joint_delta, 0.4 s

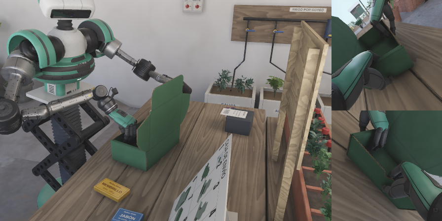R joints 41 55 -56 129 27 -73 55, 443 -134 824, 1 0 -100, 98 17 1, 0, tips 15 39 124, 21 53 126, 4 49 125, -12 45 121, -28 48 110. L joints 60 18 -53 63 92 -76 -67, 530 1 802, -10 -15 -98, 10 98 -16, 14, tips 17 -35 123, 21 -63 124, 4 -66 124, -12 -65 121, -28 -67 109. Torso joints 230. Base. Camera 1022 -994 1406, -39 82 -41, 90 43 0

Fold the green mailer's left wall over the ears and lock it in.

R500496497494502502497500t500533483i498475487m500496498r501499500l500500500 L500503496513491506510525t498516501i501490501m500492500r500492501l501492500 B500500500
